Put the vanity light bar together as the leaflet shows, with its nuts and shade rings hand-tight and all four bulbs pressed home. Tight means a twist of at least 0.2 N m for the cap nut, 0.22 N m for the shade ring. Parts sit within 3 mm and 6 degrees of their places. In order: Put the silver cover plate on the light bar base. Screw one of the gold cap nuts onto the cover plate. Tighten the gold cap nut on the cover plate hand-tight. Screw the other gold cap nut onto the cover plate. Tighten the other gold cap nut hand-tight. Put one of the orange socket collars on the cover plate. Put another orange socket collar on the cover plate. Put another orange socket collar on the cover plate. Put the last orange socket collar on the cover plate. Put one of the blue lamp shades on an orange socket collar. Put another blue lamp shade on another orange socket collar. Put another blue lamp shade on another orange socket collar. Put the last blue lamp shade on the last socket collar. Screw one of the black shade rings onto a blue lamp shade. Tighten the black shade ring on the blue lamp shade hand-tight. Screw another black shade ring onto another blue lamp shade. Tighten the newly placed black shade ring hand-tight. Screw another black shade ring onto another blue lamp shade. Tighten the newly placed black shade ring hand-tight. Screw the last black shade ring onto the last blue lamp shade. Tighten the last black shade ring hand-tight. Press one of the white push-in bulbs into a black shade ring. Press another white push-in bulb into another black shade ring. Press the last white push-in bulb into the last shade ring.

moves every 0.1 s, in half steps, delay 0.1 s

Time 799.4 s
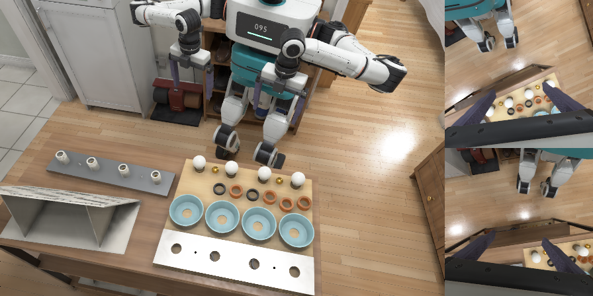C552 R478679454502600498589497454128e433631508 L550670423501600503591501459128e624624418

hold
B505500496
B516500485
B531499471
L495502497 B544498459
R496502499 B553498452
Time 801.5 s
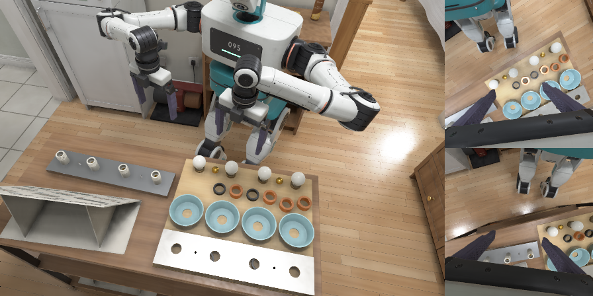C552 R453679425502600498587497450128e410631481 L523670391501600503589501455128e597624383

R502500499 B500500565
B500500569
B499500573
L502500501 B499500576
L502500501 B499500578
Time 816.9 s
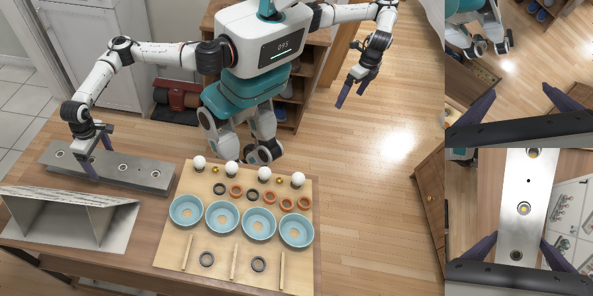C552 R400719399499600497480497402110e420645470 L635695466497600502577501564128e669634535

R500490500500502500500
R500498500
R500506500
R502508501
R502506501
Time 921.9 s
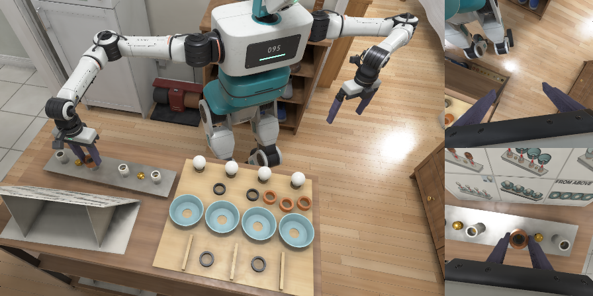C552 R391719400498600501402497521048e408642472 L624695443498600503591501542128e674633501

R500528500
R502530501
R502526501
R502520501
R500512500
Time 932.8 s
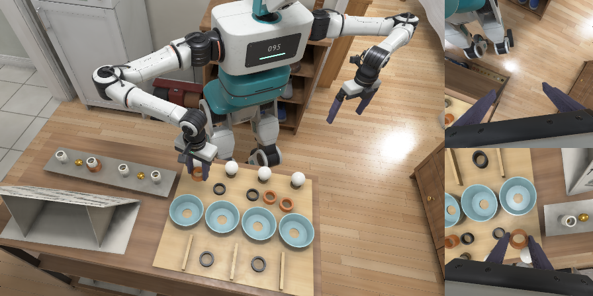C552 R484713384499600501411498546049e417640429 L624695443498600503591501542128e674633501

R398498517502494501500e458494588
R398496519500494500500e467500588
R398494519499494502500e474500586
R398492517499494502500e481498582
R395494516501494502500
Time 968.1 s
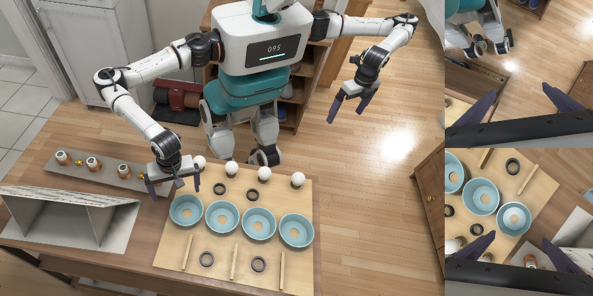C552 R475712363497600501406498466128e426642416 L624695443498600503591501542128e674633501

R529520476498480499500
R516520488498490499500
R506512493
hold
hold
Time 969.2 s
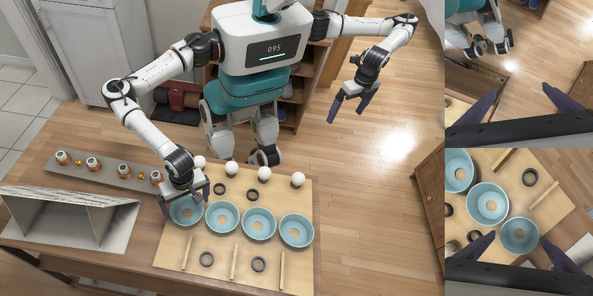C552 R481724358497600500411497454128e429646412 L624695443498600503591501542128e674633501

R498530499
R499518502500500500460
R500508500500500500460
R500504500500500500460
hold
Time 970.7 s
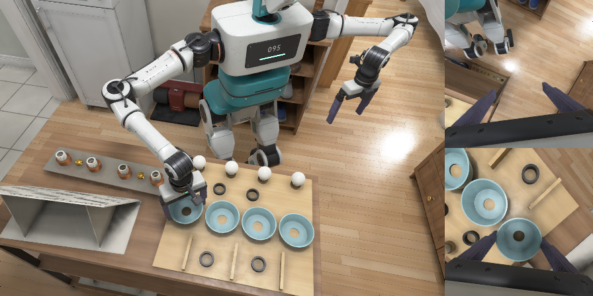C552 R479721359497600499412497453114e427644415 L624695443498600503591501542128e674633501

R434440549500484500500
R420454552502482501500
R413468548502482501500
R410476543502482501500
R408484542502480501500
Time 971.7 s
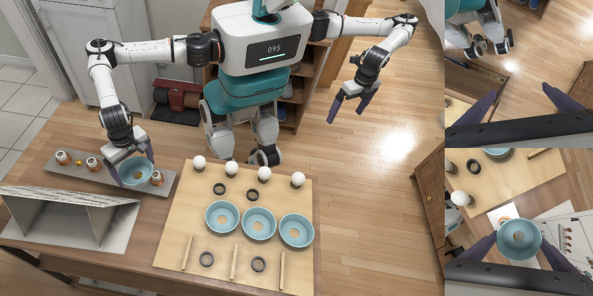C552 R432705384498600498434498425114e408636456 L624694443498600503591501542128e674633501

R402498535501480502500
R401498532500480500500
R399500532500482500500e499504537
R399502532499480502500
R401502530499480502500
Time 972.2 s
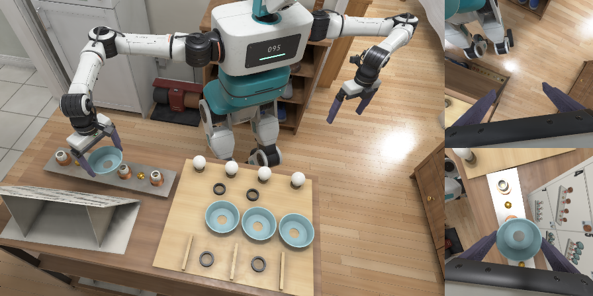C552 R407705393499600498448498415114e408635466 L624694443498600503591501542128e674633501

R403502533501480502500
R401502532499480502500
R399504532499480502500
R401506532499480502500e499508489
R406508529501480502500
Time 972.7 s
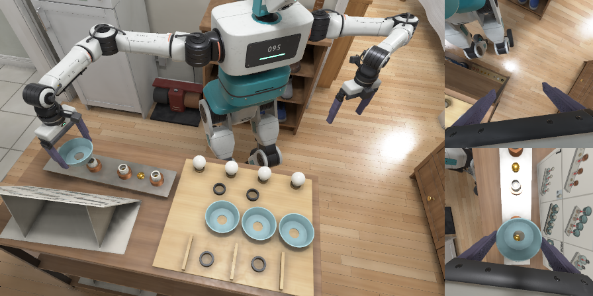C552 R376706403499600498467498406114e408635468 L624695443498600503591501542128e674633501

R419510524501484502500
R438514517499488502500
R465516509499492502500
R489516503
R500510500
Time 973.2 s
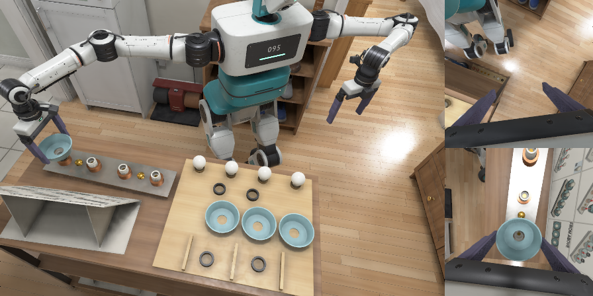C552 R359709408499600497478497402114e408637463 L624694443498600503591501542128e674633501

hold
hold
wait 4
R501500498
R499502498
R499506498
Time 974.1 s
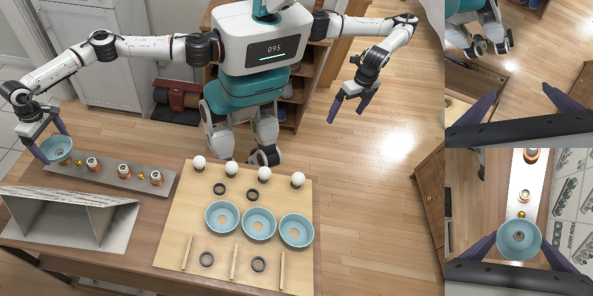C552 R359710408499600497479497402114e408637463 L624695443498600503591501542128e674633501

R501508498
R500508500
R500508500
R500508500
R498510499
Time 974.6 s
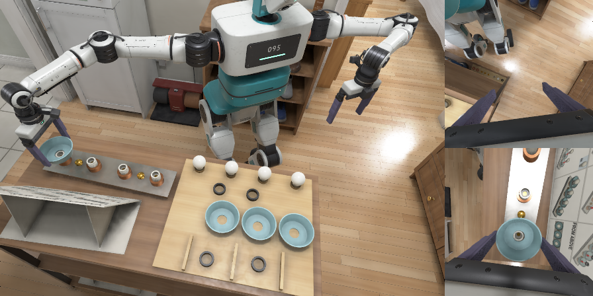C552 R359713408499600497479497402114e408637462 L624695443498600503591501542128e674633501

R498510499
R500510500
R500508500
R500508500
R500508500
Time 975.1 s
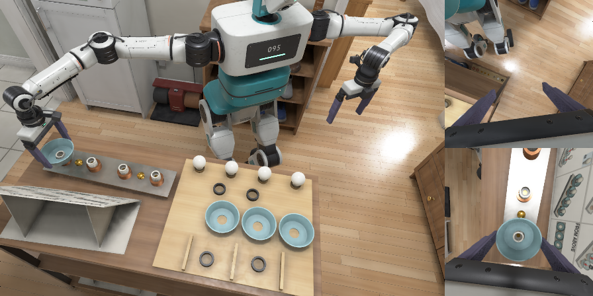C552 R358715408499600497479497402114e408638462 L624695443498600503591501542128e674633501

R500508500
R500506500
R500506500
hold
hold
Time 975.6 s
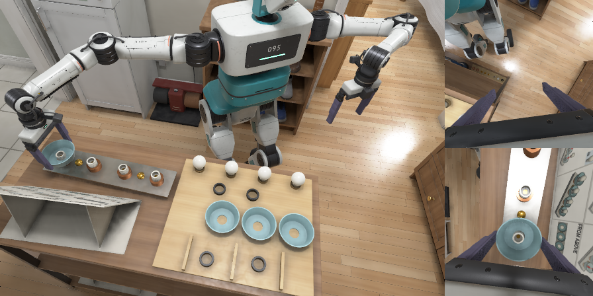C552 R358718408499600497479497402114e408638462 L624695443498600503591501542128e674633501

hold
R500502500500500500514
hold
hold
hold
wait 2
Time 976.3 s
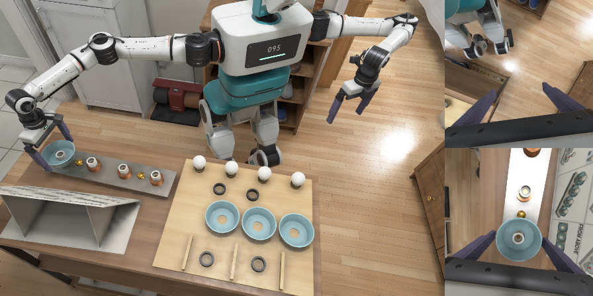C552 R358718408499600498479497402128e408638461 L624695443498600503591501542128e674633501

hold
R504476499
R514452495e500496515
R538442489
R563442481
R581454476
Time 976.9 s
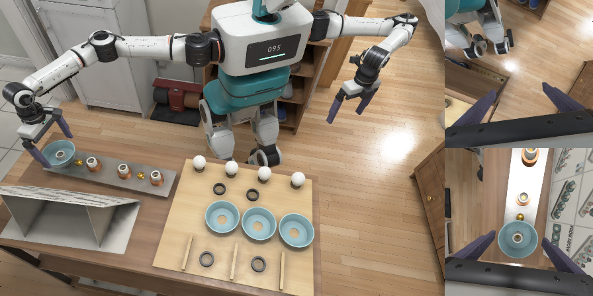C552 R364708406499600497479497402128e408636466 L624695443498600503591501542128e674633501

R593468468500498500500
R598482465
R601492468e500500500
R603496471e499506489
R603496469e499506487
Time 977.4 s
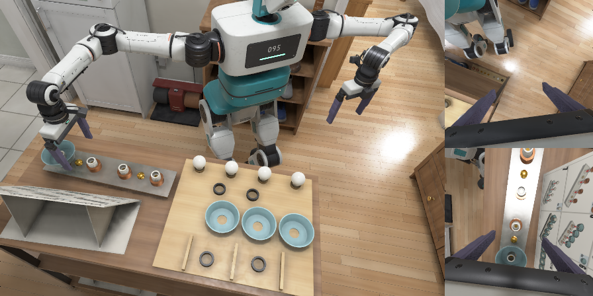C552 R390701398498600497479497402128e408635468 L624695443498600503591501542128e674634501

R602498466501498498500e499504479
R601502468
R602506466
R602508465
R600510464
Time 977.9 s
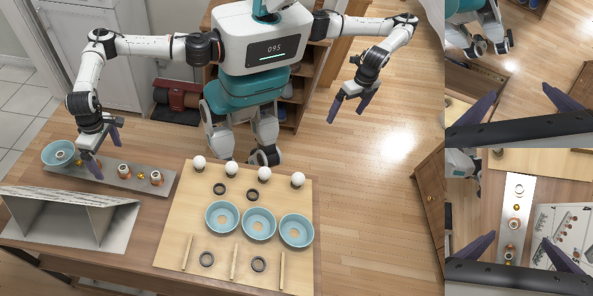C552 R419701388498600498480497402128e408635459 L624695443498600503591501542128e674633501

R598512464501498498500
R598514465
R598512465
R598510465
R598512464498498499500
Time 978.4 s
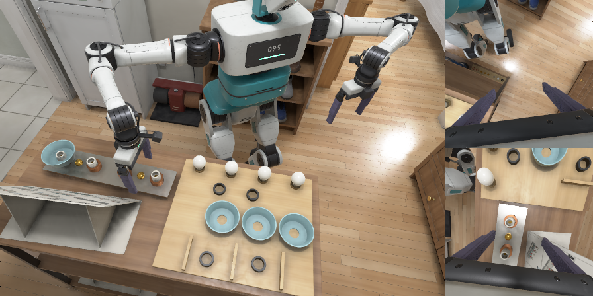C552 R446704379498600498481498402128e412637440 L624695443498600503591501542128e674633501

R598514464
R598512464
R596514463
R595516461501498498500e548510426
R595516461e558512428
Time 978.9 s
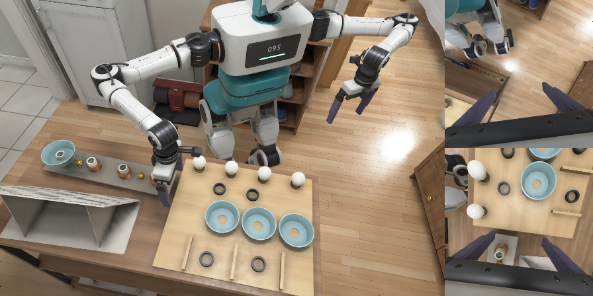C552 R473708368498600498482498402128e424642418 L624695443498600503591501542128e674633501

R597512459e561512433
R597516461
R595516459
R587520461498498499500
R576520464
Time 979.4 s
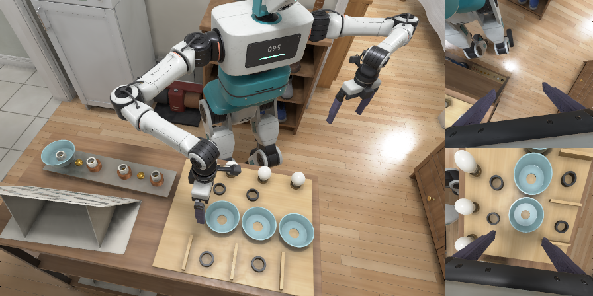C552 R498712358498600499482498402128e440645403 L624695443498600503591501542128e674633501

R550518476
R526516488
R510510494
hold
hold
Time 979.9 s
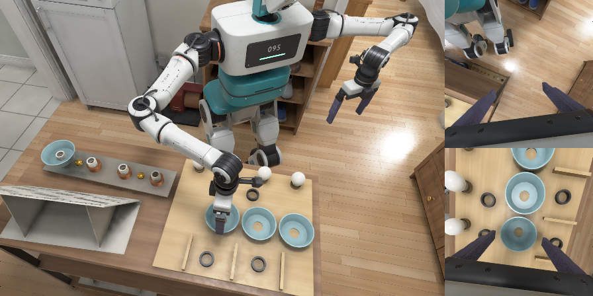C552 R510717352499600498483498401128e451647396 L624695443498600503591501542128e674633501

hold
hold
R498520501
R497540503
R497546503
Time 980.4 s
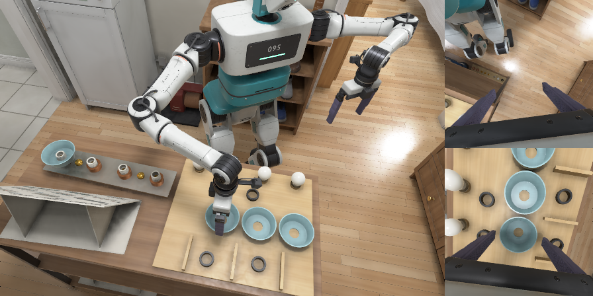C552 R509721353499600498483498401128e451649397 L624695443498600503591501542128e674633501

R499542504
R499530502
R498518499500500500460
R498508499500500500460
R499504502500500500460
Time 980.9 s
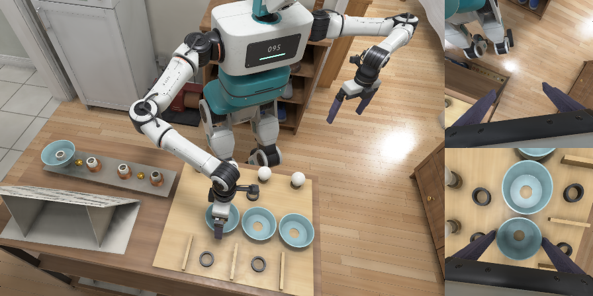C552 R509728353499600498483498401128e451652397 L624695443498600503591501542128e674633501

hold
R500502500500500500490
R500502500500500500490
R500502500500500500490
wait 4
R495480503
R486458505
R463446513
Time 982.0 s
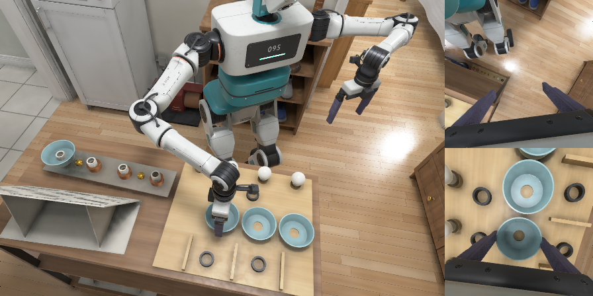C552 R508725354499600498483497401115e449650398 L624695442498600503591501542128e674633501

R438446523
R420452531
R412462537
R407472538502502501500
R404480535
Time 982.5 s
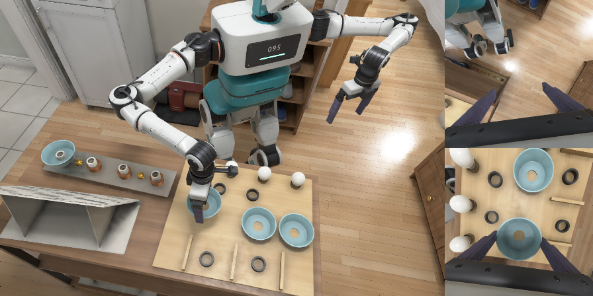C552 R491714360499600497483497402115e434645407 L624695443498600503591501542128e674633501

R404484537
R406484537
R406486537500502500500
R406490537
R405492539
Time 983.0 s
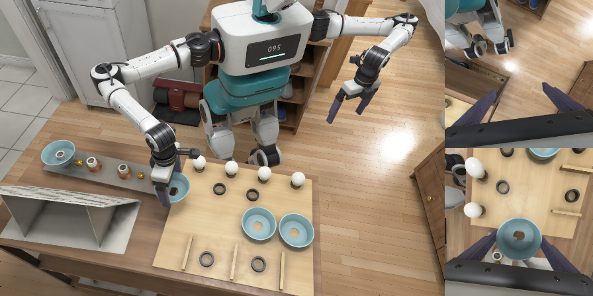C552 R464709370499600497482497402115e418640427 L624695443498600503591501542128e674633501

R406494542
R407494540e475488574
R407496538502502501500e480496569
R408494536
R406494536
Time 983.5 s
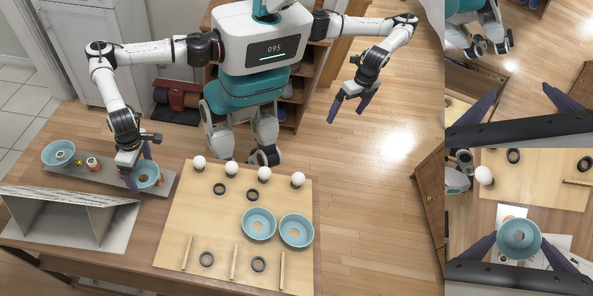C552 R436707383500600497481497402115e409636453 L624694442498600503591501542128e674633501

R405496539
R407498540499502502500
R407498540
R405500539
R404502537e501500535
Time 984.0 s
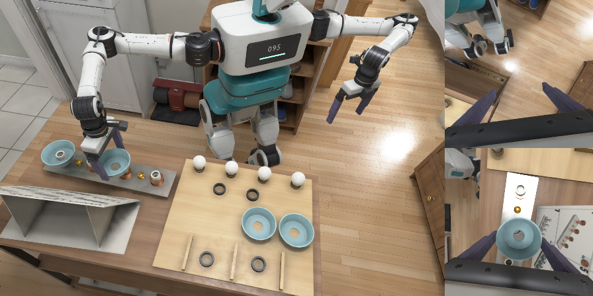C552 R412706392499600497480497402115e408634465 L624695443498600503591501542128e674633501

R407506534e501506527
R424508530501502502500
R444510525
R467512514
R489512503500500500500
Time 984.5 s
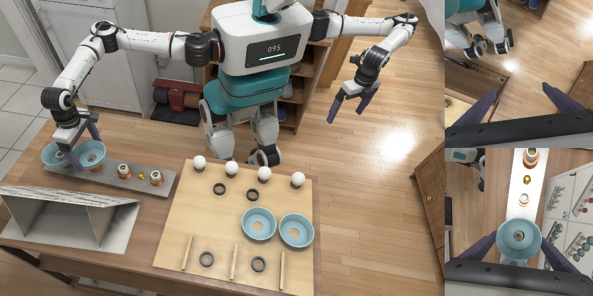C552 R389708402499600498479498402115e408634472 L624694443498600503591501542128e674633501

R498508499
hold
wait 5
R501500498
R502502499
R502506499
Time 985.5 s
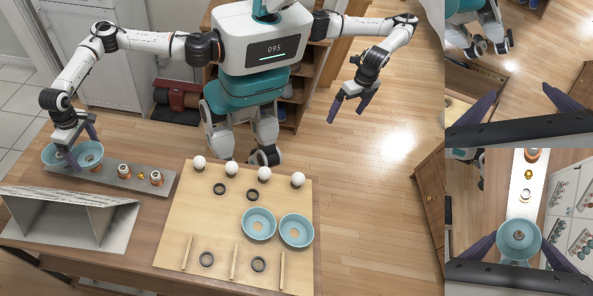C552 R388710402499600498479498402115e408634472 L624695443498600503591501542128e674633501

R502508499
R501510498
R500510500
R499510502
R500508500
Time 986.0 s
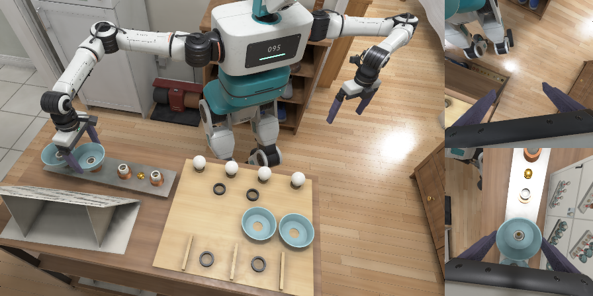C552 R389712401499600498479498402115e408634471 L624695443498600503591501542128e674633501

R500508500
R500510500
R500510500
R500510500
R500510500
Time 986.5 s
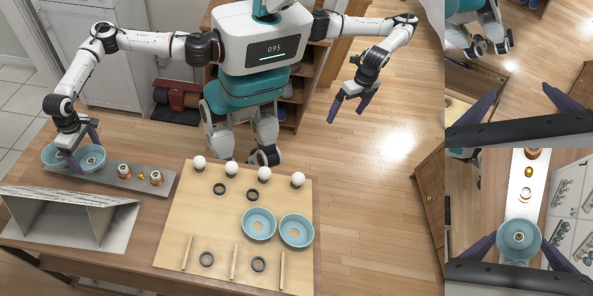C552 R389715402499600498479498402115e408634471 L624695443498600503591501542128e674633501

R500510500
R502508501
R502506501
R500504500
hold
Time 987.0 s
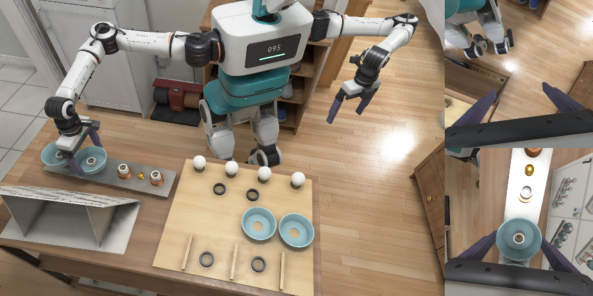C552 R389717401499600498479498402115e408634471 L624695443498600503591501542128e674633501

hold
R500502500500500500514
hold
hold
hold
R500500500
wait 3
R502476499
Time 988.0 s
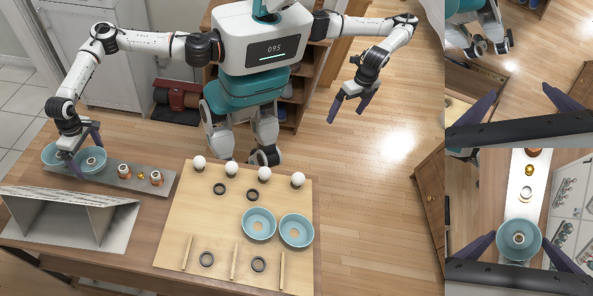C552 R389718402499600498479498402128e408634471 L624695443498600503591501542128e674633501

R511450497e500500506
R536440489
R563442479
R582456472
R591472468
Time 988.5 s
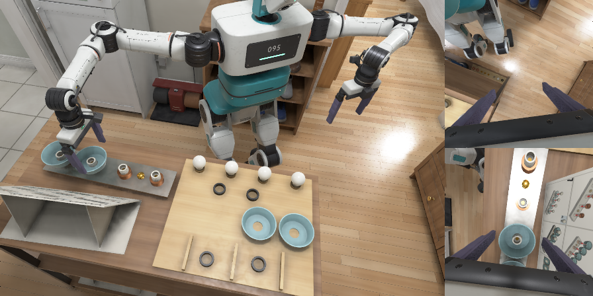C552 R399704398498600498479497402128e408633470 L624695443498600503591501542128e674633501

R597486467
R600494466501498498500e499512456
R602496465
R600498464
R598500465
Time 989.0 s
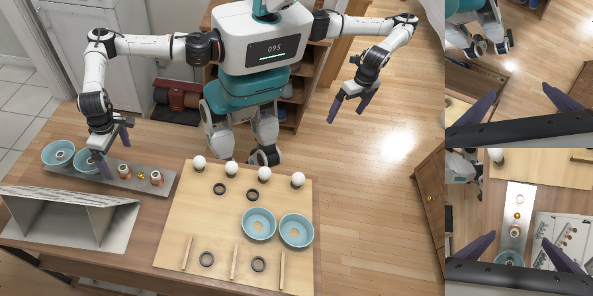C552 R426701389498600498480497402128e408634457 L624695443498600503591501542128e674633501

R598502464
R600504464
R602506465500498500500
R600508464
R598510464
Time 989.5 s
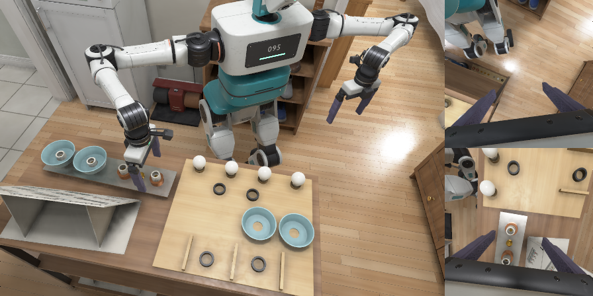C552 R454702379498600498481498402128e414638435 L624695443498600503591501542128e674633501

R596510463
R596510465499498498500
R596510465
R598510465
R598514465
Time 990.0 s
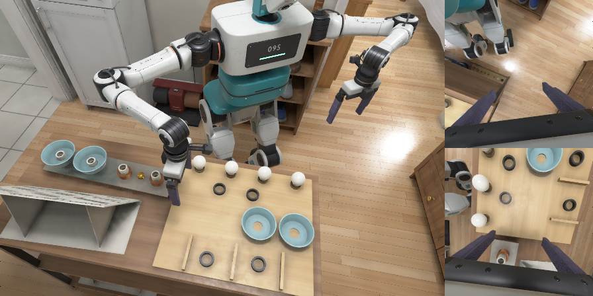C552 R481705369499600498481498402128e428643414 L624695443498600503591501542128e674633501

R598516465e571510434
R597516467e571506442
R597514467498498499500
R597516467
R598514464
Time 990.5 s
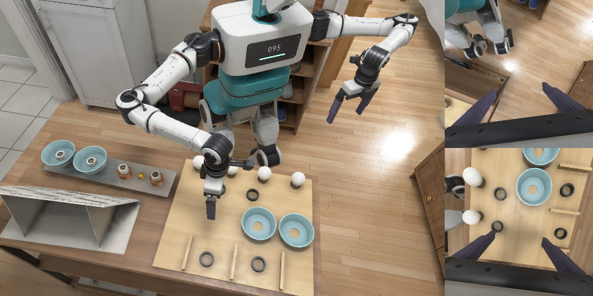C552 R506709360498600498482498402128e445646400 L624694443498600503591501542128e674633501

R596514463
R594514464
R587516467
R577518473498498499500
R551520480
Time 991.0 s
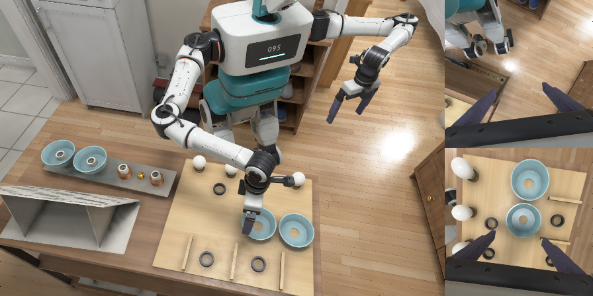C552 R532713351498600499482498402128e471648390 L624695443498600503591501542128e674633501

R526518488
hold
R502504499
hold
hold
